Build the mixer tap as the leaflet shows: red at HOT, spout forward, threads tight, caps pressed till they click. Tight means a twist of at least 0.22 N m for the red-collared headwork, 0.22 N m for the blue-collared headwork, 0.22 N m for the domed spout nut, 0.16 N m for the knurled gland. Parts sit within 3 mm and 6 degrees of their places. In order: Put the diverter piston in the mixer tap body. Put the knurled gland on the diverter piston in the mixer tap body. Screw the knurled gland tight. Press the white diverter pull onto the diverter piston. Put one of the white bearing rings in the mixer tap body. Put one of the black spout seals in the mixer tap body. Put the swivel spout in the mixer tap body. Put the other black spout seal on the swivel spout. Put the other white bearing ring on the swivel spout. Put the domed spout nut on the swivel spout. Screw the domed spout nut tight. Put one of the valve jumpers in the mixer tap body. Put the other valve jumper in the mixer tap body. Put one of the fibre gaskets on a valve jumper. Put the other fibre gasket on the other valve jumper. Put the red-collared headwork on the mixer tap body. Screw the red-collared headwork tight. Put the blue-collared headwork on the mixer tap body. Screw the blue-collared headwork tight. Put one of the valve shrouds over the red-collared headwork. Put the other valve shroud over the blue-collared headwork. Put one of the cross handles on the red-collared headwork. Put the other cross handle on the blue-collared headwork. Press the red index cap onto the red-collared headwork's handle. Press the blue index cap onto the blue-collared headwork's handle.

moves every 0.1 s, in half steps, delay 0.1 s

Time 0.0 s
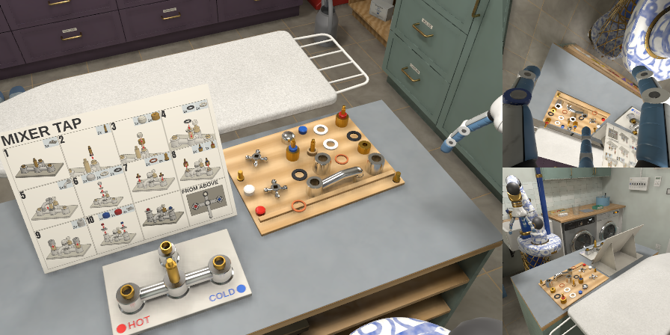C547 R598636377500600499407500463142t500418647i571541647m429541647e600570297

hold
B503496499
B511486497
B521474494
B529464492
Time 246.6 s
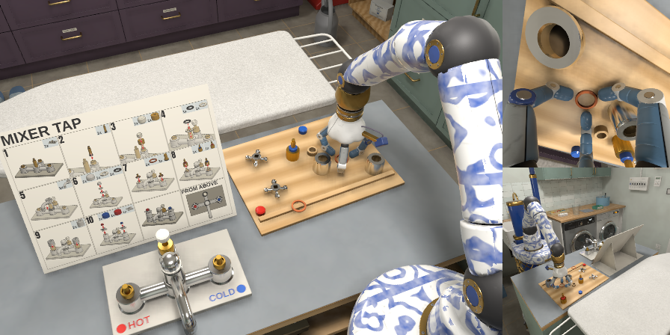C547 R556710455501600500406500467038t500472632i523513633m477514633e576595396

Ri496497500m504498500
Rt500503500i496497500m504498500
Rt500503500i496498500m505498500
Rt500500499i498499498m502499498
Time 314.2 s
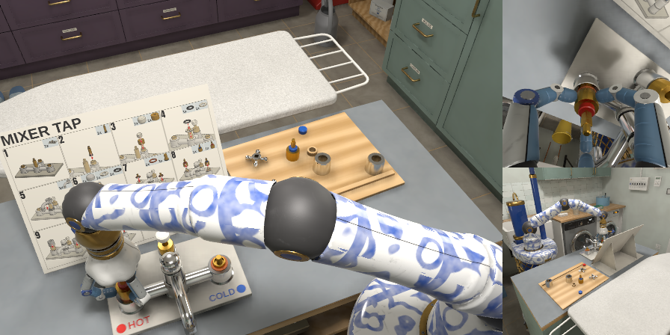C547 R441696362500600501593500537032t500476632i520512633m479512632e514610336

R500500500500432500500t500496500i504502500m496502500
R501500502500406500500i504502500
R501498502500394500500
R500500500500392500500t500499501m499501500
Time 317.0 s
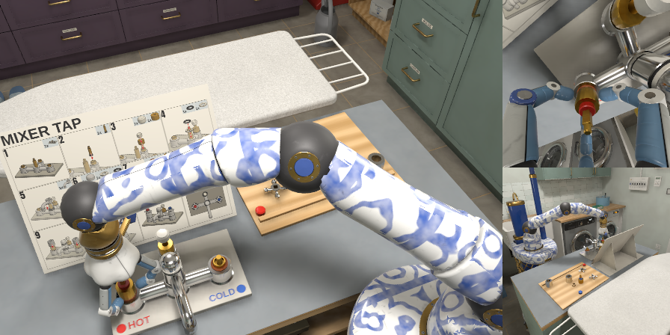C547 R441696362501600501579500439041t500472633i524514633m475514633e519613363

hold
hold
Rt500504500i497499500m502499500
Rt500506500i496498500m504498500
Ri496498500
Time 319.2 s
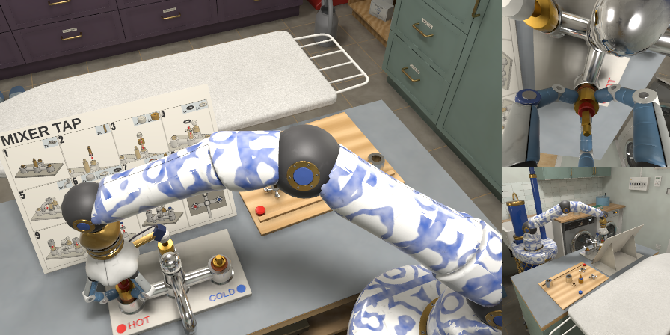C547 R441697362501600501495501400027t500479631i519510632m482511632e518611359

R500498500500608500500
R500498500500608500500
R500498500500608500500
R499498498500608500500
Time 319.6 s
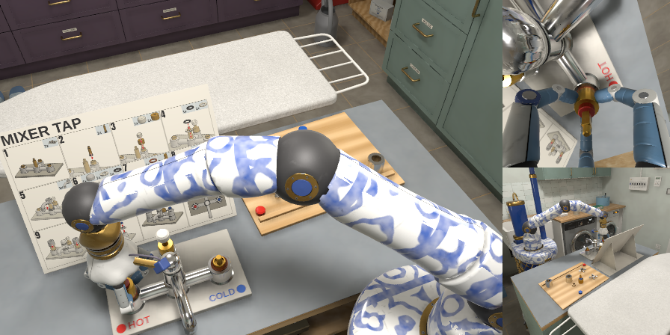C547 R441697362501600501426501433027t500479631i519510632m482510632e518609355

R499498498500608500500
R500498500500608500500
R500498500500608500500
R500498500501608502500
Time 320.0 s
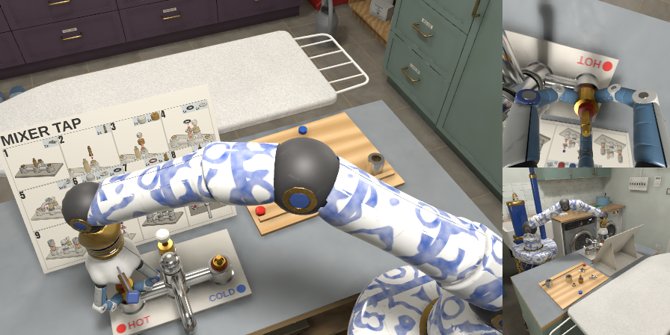C547 R441697362501600500400501505027t500479631i519510632m481510632e517609351

R499498498501606502500
R500498500500606500500
R500498500500608500500
R500498500500608500500
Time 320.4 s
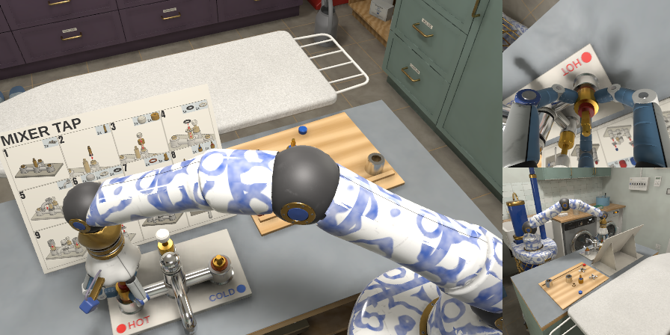C547 R441697362501600500432500574027t500479631i519510632m481510632e516608347

R500498500500606500500
R500498500500608500500
R500498500500608500500
R500498500500608500500
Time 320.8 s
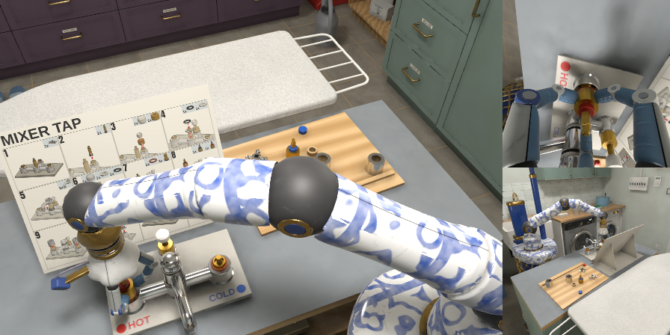C547 R441697362500600500504500600027t500479631i519510632m481510632e516608343

R500498500502608499500
R500498500502608499500t500510495i483493489m515491490
R498498501500600500500t500511493i479494487m515488488
R500500500500564500500i478497487m513484488
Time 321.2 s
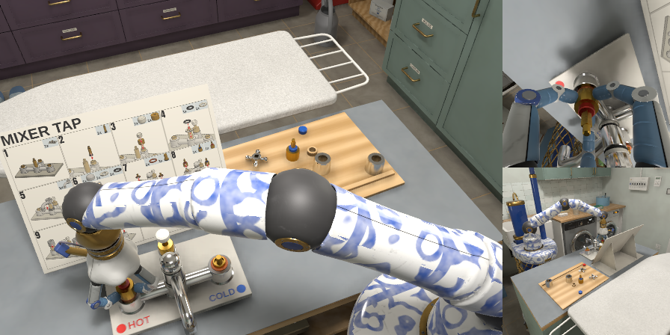C547 R441697362501600500573499569029t500479631i522505632m484516632e515609338

R500500500500526500500i477501487m512480487
Rt500511494i477503488m510478488
Ri476504487
R502498499t500508495i482501490m510484490
Rt500503499i494500498m504495498
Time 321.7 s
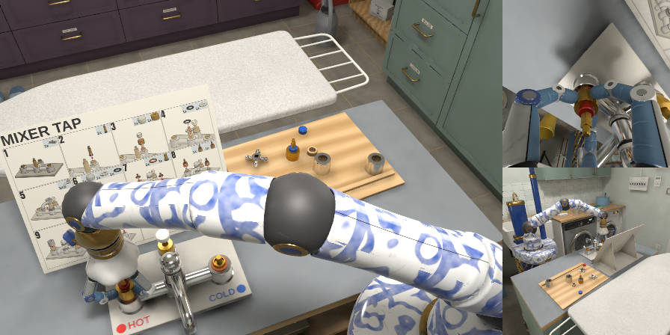C547 R441697362501600500584500554029t500479631i522503632m485518632e514610337

Rt500499500i501500500m500501500
Rt500498500i501501500m499501500
Rt500498500i502501500m497501500
Rt500498500i502502500m497500500
Rt500495500i504505500m494501500
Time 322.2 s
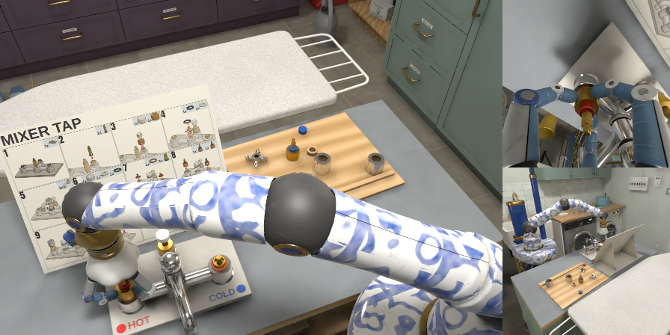C547 R441696362500600500584500554033t500477632i524503632m485520632e514610337

Ri502508500m494498500
Rt500497501i500508501m494496501
Rm496496501
Ri499503501m497497501
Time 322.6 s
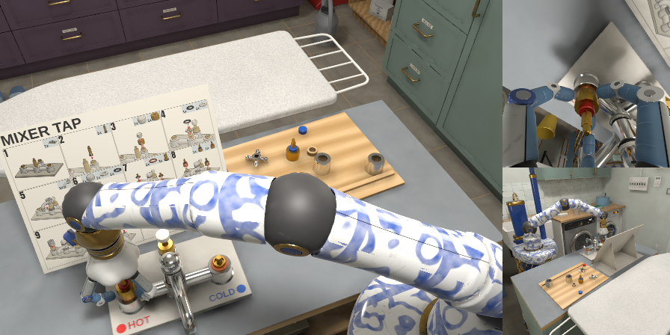C547 R441696362500600500585500553040t500472632i526510632m478518632e514610337

R500492500i499502500
R500482500m499499500
R501470502
R500462500
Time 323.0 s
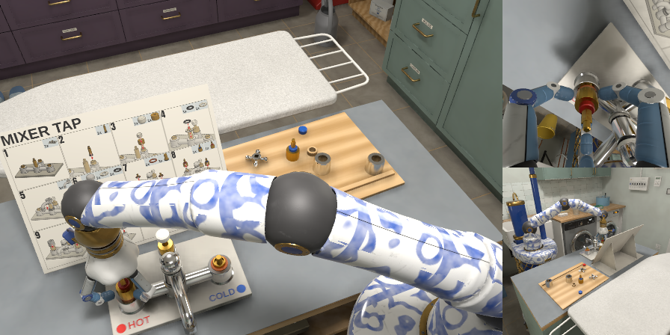C547 R441695362500600500585500553041t500472633i525514633m476515633e515609337

R500456500
R500454500
R500460500
R500470500
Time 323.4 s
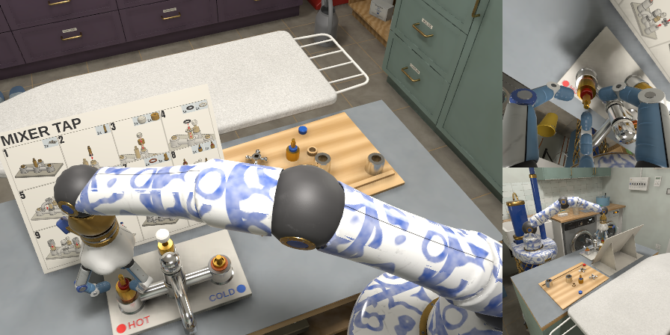C547 R441686362500600500585500553041t500472633i524514633m475515633e516606337

R502482499
hold
hold
hold
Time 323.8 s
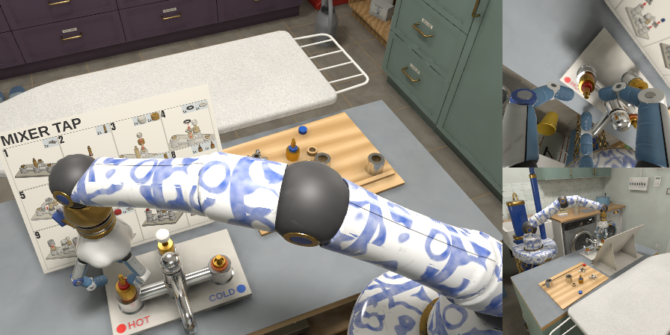C547 R441682362500600500585500553041t500472633i524514633m475515633e517605337

R508482507500498500500t500497500i502502500m498501500
R521466515500492500500e515476497
R544460533500484500500
R565466549500478500500
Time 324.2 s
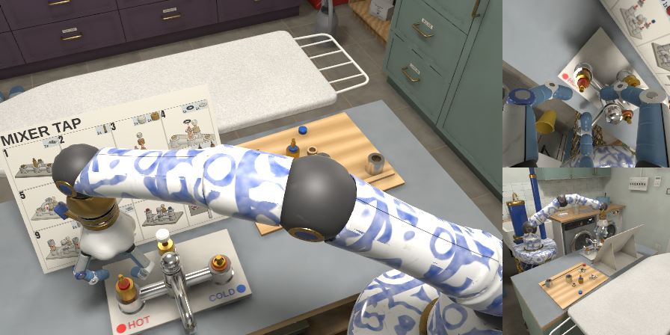C547 R444678364500600500583500557045t500469633i526515633m474515633e519602337

R580474566502474499500
R585484572502470499500
R583492573500468500500
R583496576499470498500
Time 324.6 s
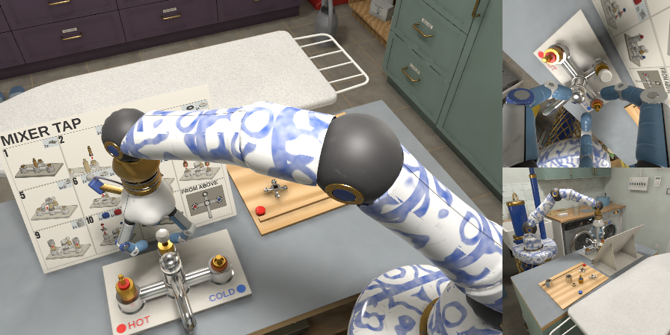C547 R461673377500600500570500572046t500469633i526516633m474516633e529590340

R583498580500470497500
R582502582502468499500
R580504583502468499500
R578504584500470500500
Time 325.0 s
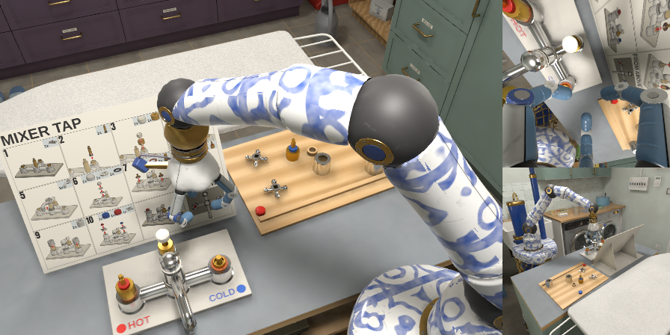C547 R478673394500600500551500586046t500469633i526516633m474516633e538583347

R574506585499470498500
R574508587500470497500
R574510587502470499500
R572512589500468500500
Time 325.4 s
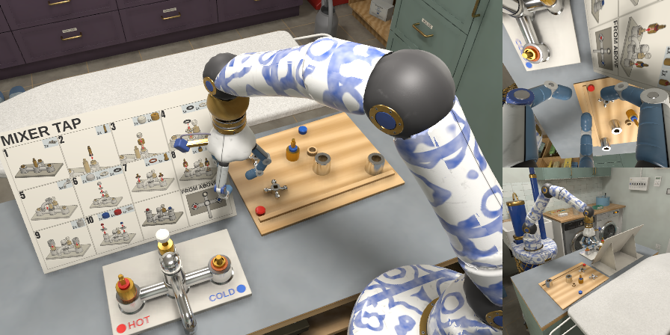C547 R494675411501600500531500595046t500469633i526516633m474516633e545581356

R569512588500468500500
R567514592502470499500
R564516592502470499500
R563520593500470500500
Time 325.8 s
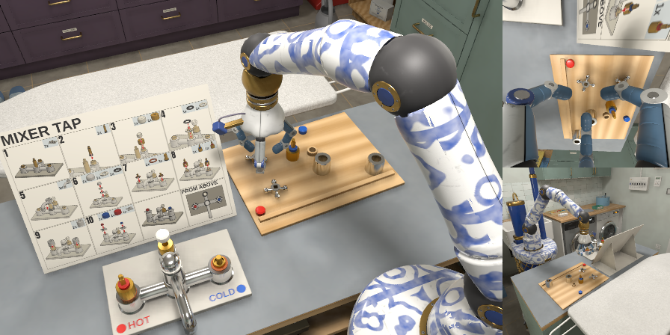C547 R508678430501600500509500600046t500469633i526516633m474516633e549583366

R560524592500470500500
R557528592501470502500
R548536583503474500500
R540544572503478500500
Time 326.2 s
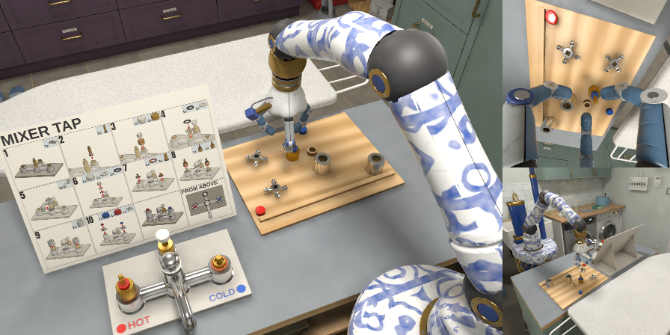C547 R521683449500600499487501599046t500469633i526516633m474516633e552589379

R525544548502484499500
R513538525500490500500
R504522509
hold
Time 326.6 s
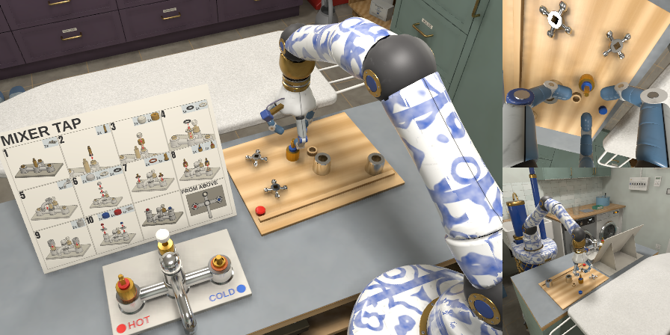C547 R526692458501600499477501597046t500469633i526516633m473516633e553597389

R499500498503500500500
hold
hold
hold
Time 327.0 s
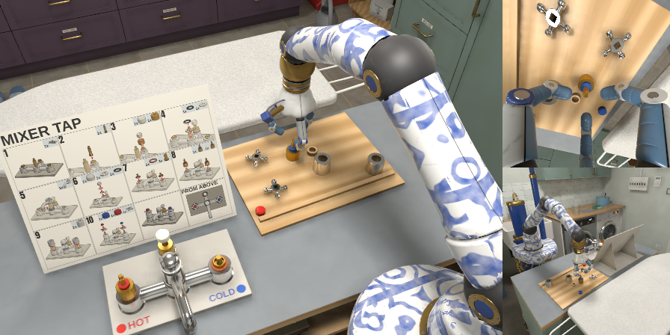C547 R526692458500600500477500597046t500469633i526516633m473516633e553597389

hold
R501514502500494500500
R501528502500490500500
R502542499500492500500
R499548498e487520509
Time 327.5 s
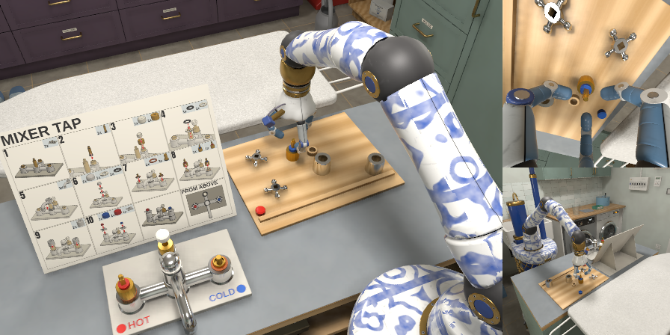C547 R526696458501600500473500596046t500469633i526516633m474516633e552598390

R500548500
R500544500
R503532500
R500522500
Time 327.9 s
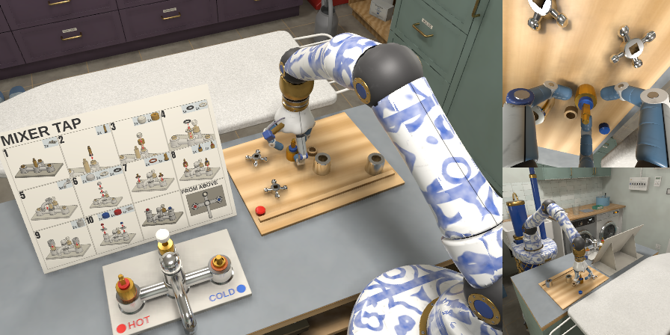C547 R526706458501600500472500596046t500469633i526516633m474516633e550602392

R500510500
hold
hold
R499500498
hold
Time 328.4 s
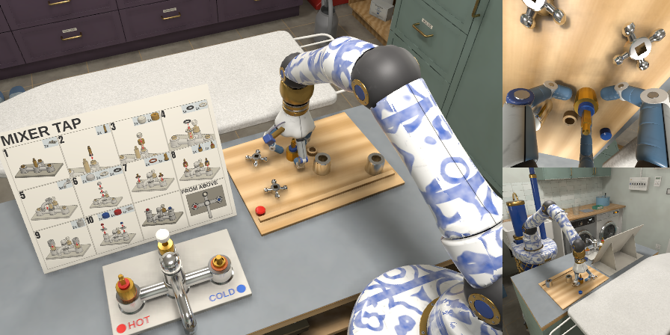C547 R526708458500600500472500596046t500469633i526516633m474516633e550603393

R500500500
Rt500501500i498498500m503498500
Rt500504500i496497500m505497500
Ri496497500
Rt500504500i496497500m505497500
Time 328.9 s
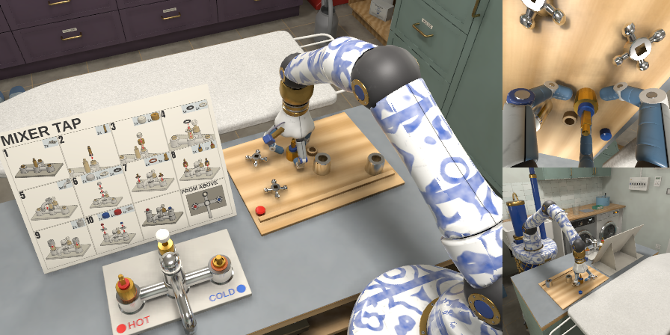C547 R526708458500600500472500596042t500470633i525514633m476514633e550604393

Rt500505500i495497500m505497500
Rm505497500
Rt500504500i495498500m501500500
Rt500499500i499500499m502499499
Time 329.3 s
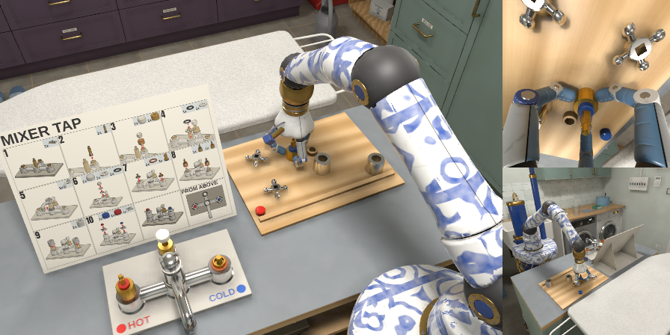C547 R526708458500600500472500596031t500476633i520511633m481511633e550604393

Rt500504497i492496495m509495494
Rt500508494i487492491m515491490
Rt500509495i487492491
R500496500
R500494500i487494492m512493492
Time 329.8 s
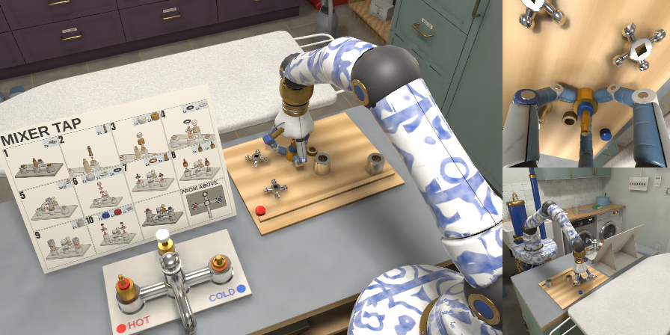C547 R526708458500600500472500596028t500477632i519510632m483510632e550604393

R500490500
R500486500
R500478500
R500474500
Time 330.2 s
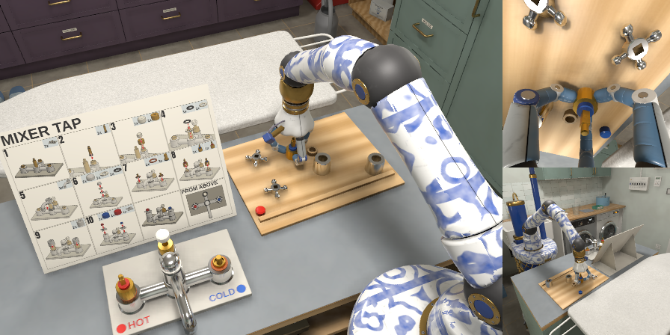C547 R526706458500600500472500596028t500477632i519510632m483510632e550603392

R502474499t500510495i485493491m514492491
R502478499t500511493i483492489m515491489
R500482500t500512493i482491488m517489488
R500488500
